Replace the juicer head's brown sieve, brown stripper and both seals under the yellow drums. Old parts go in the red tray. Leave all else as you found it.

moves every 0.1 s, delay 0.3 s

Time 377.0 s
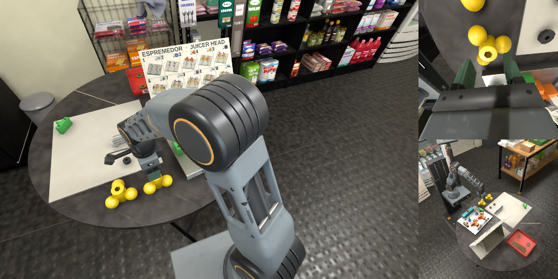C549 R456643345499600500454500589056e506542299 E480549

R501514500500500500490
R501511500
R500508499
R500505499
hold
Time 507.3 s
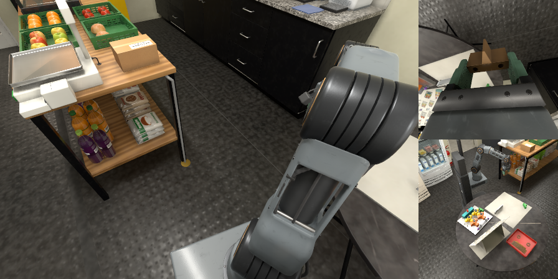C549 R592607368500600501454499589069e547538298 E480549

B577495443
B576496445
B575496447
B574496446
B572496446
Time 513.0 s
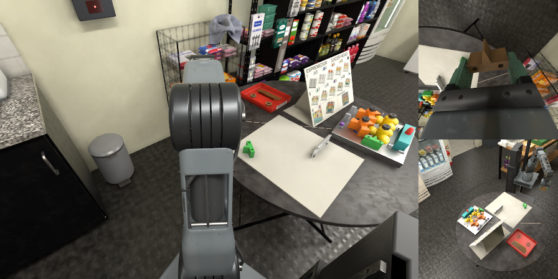C543 R500609394499600500412499547069e502540311 E446543

B571496441
B573496441
R500500500 B575496441
B576495438
B576495437
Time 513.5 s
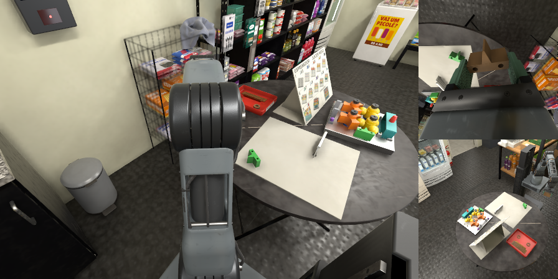C543 R500609394499600500412499547069e502540311 E446543

B577495438
B577495439
B577495438
B577495438
B576495440
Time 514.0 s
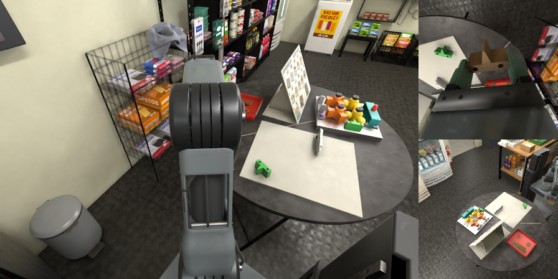C543 R500609394499600500412499547069e502540311 E446543

B574496441
B573496442
B572496443
B570496444
B567496447
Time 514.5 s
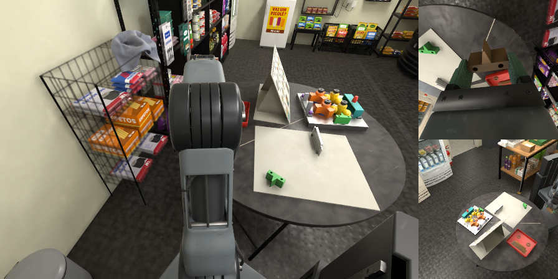C543 R500609394499600500412499547069e502540311 E446543

B564496449
B561497452
B558497456
B555497458
B552498461
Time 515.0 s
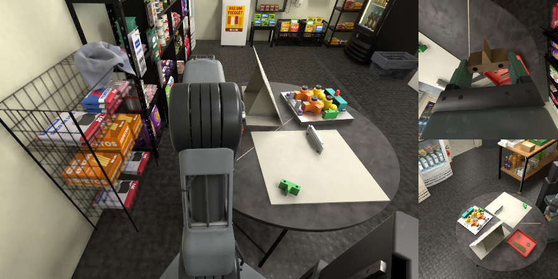C543 R500609394499600500412499547069e502540311 E446543

B548498465
B543499468
B539499471
B535499475
R499500500 B530499477
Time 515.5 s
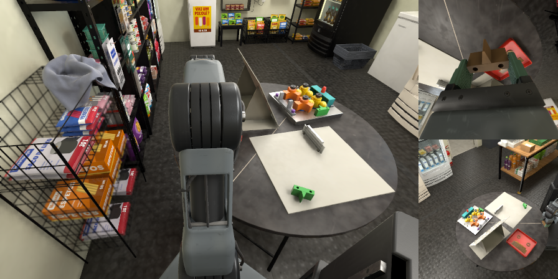C543 R500609393499600500412499547069e502540310 E446543

B525499482
R499499499 B521500487
B516500490
B511500492
B506500494
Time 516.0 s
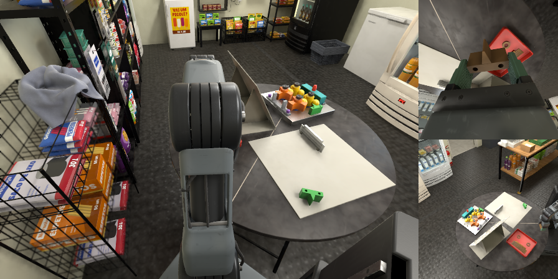C543 R500609394499600500412499547069e502540311 E446543

R501500500
hold
hold
hold
hold
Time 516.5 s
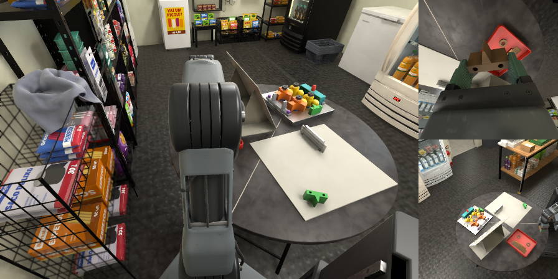C543 R499609393499600500412499547069e502540310 E446543

R502503504500503500500 B500500500
R504507510500507500500
R506512517500511500500
R508515521500514500500
R510517524500515500500
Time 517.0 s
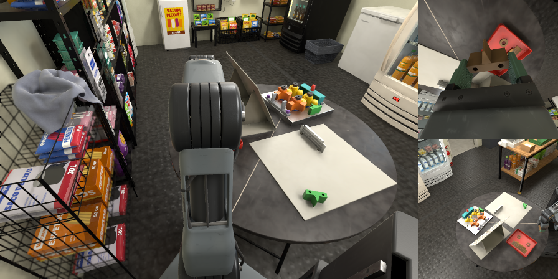C543 R500610394499600500412499548069e502540311 E446543

R511517526500516500500
R511517526500516500500
R511517526501516500500
R511518525501516500500
R510518525500516500500
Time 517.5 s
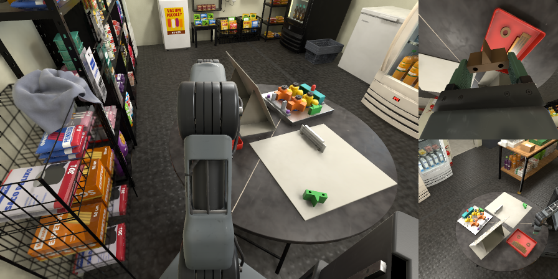C543 R504617405499600500427499568069e503546323 E446543

R510518524500515500500
R510520522500515500500
R508525516501513500500
R504530510501511500500
R501529505500508500500
